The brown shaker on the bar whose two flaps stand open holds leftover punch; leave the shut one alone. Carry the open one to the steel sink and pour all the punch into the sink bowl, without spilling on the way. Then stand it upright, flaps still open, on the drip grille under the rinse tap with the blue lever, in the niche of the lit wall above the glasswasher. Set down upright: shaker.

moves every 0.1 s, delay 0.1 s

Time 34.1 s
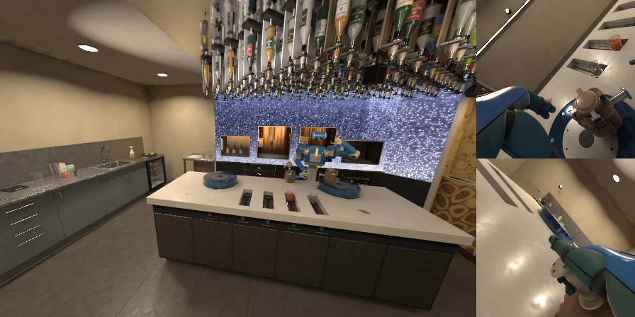C513 R688698739458590514410457507000t566595579i523563595m504557594e725632808 L826600743500600500537500593096t515512623i521394624m504394625e902601763

Ri500495495m501497495
R500496503i500496497m501497496
Ri500496496m501497496
Rm500497496
Rm500497495
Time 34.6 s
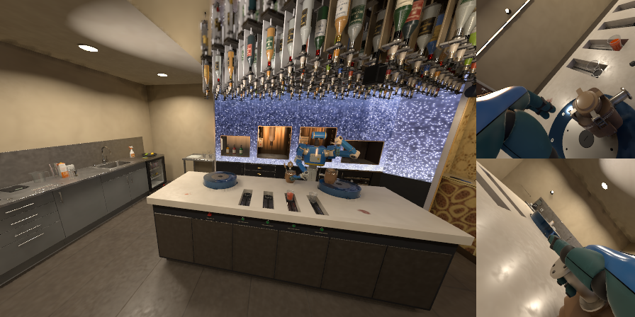C513 R687697739454588515412453507000t567594579i523559593m505553592e727633808 L826600743500600500537500593096t515512623i521394624m504394625e902601763

Ri500496496m500497495
hold
Rm500497495
Ri499497496
Ri499497496
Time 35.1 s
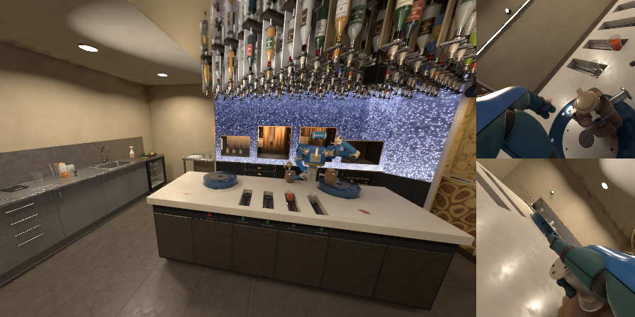C513 R687697739454588515412453507000t568594579i523558593m505552591e727633808 L826600743500600500537500593096t515512623i521394624m504394625e902601763

R502496503m500497495
R503495504i500497496
hold
R501495503i500497496m500497495
hold
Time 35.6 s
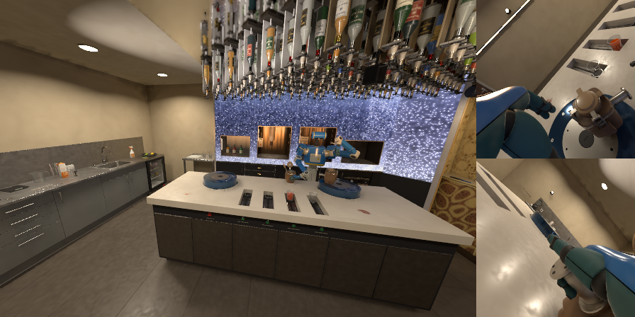C513 R687697739454587515412452507000t568594579i522557593m505550591e726633808 L826600743500600500537500593096t515512623i521394624m504394625e902601763

Ri500497496
Rm500497495
Ri501497496
R502495502m500497494
R502493502
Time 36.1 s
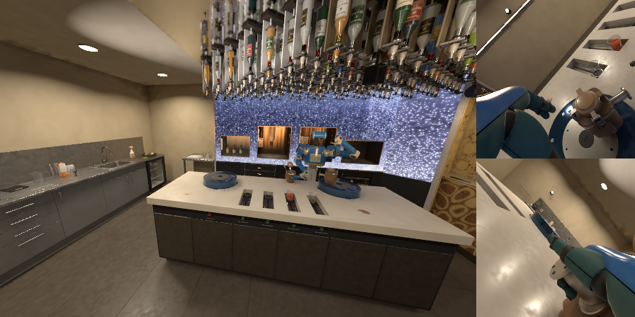C513 R687697739454587515412452507000t569593579i523556592m505549590e726633808 L826600743500600500537500593096t515512623i521394624m504394625e902601763

R501491502i499497495
R500488503
R501486503i500497495
R501484503i501497495m500498494
R501483502i501497495m500498494
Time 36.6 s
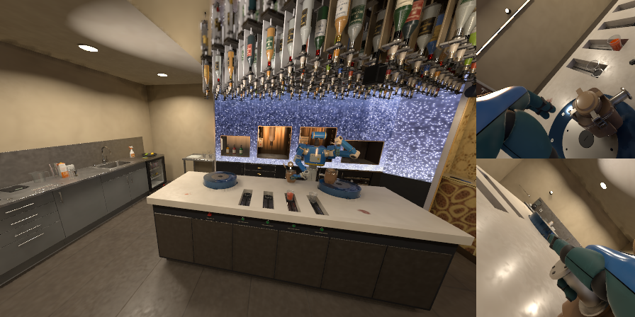C513 R687693739454587514412452508000t569593579i522555592m505548590e724630808 L826600743500600500537500593096t515512623i521394624m504394625e902601763

R501483502
R502484502i500497495
R502485503m500498494
R502488502i501497495m500498493
R502490502503500500500
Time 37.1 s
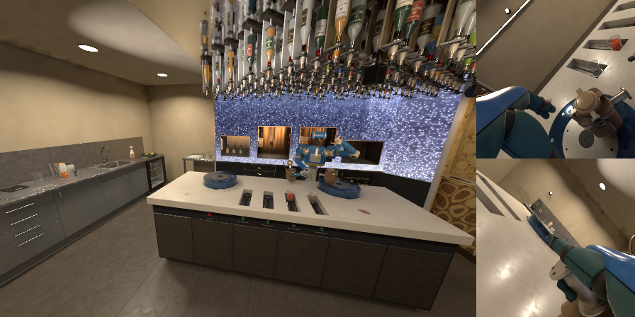C513 R687688739454587514412452508000t568594579i521553592m505546589e721627809 L826600743500600500537500593096t515512623i521394624m504394625e902601763

R501493502504500500500
Ri500497495
Rm500498493
R502495503503500499500
hold
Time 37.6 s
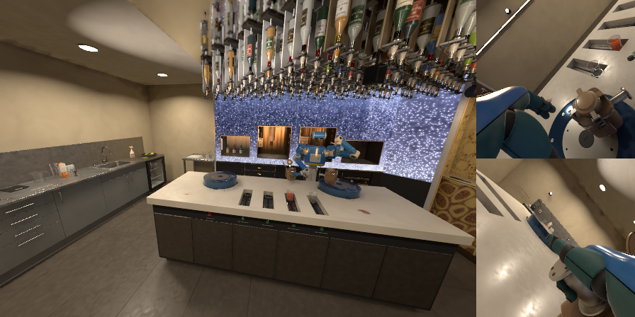C513 R687687739454587516412452507000t570593579i522552591m505546588e722627809 L826600743500600500537500593096t515512623i521394624m504394625e902601763

Ri500497495
R501496502
hold
Ri500497494
hold
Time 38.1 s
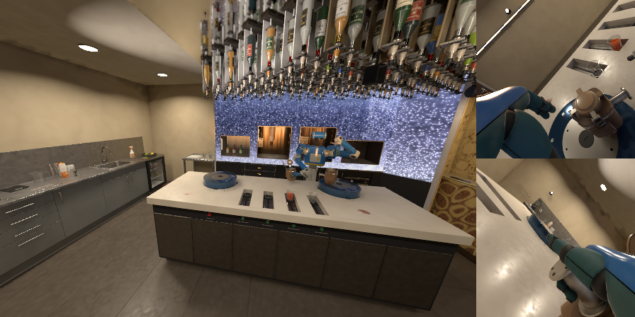C513 R687687739454587516412453507000t570593579i522552591m505545588e722627809 L826600743500600500537500593096t515512623i521394624m504394625e902601763

Rm500498493
hold
hold
hold
hold
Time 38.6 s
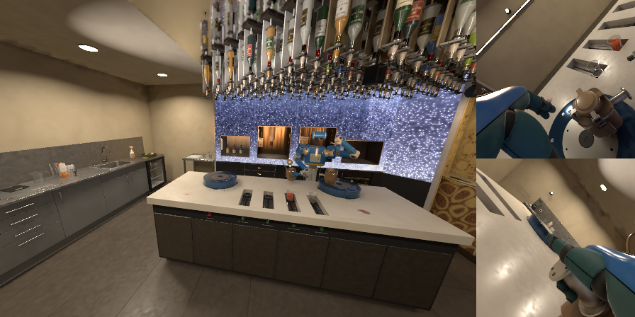C513 R687687739454587516412453507000t570593579i522552591m505545588e722627809 L826600743500600500537500593096t515512623i521394624m504394625e902601763

hold
hold
hold
hold
hold
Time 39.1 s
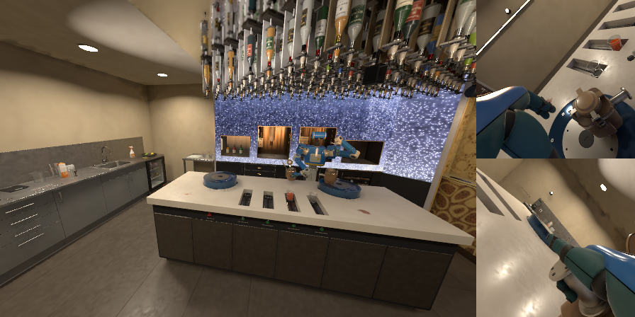C513 R687687739454587516412453507000t570593579i522552591m505545588e722627809 L826600743500600500537500593096t515512623i521394624m504394625e902601763

hold
hold
R502492503503499501500 L502499503501499501500
R502488502503497502500 L502499503503498503500e506498503
R501479502503492503500 L503500503505496506500e512495507
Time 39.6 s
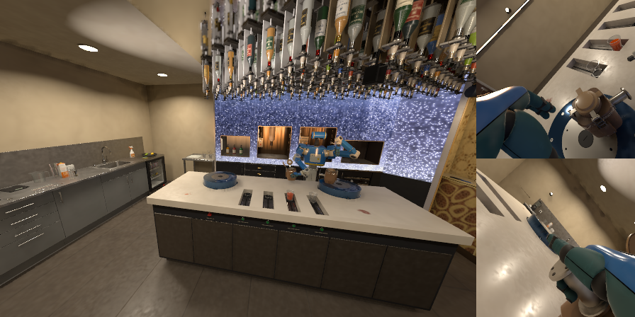C513 R687686739452587516413451505000t570593579i522552591m505545588e721626809 L826600743499600502536498593096t515512623i521394624m504394625e903601763

R501473502502488504500e482480509 L504500504508493508500e517492510
R504469504502485505500e478476512 L505502506510491511500e522491514
R509471505502483505500e479476514 L505502507512490513500e523491516
R516477507503481503500e480480515 L506503506513489513500e522497515
R522483508502480501500e482481515 L506503505513489513500
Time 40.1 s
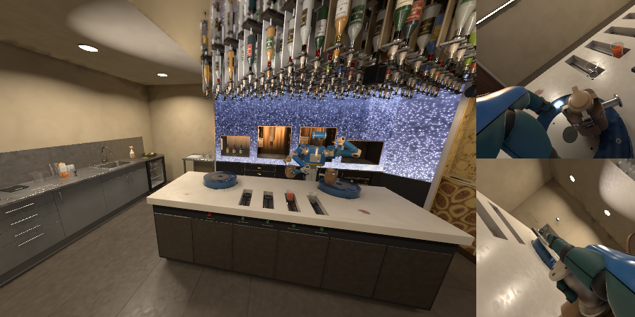C513 R690674740443582501419444483000t570593579i522551591m505545588e709616816 L827602745479596518523487597096t515512623i521394624m504394625e913597770

R526489509502480500500e484485515 L506504505513489513500
R527491509502481500500e488487512 L506504506513490513500
R528492509502480500500e488487513 L505505506513490514500
R528491509502480500500e489488513 L505504506513489514500
R528491510502480500500e490489513 L505504507513489513500e515511512
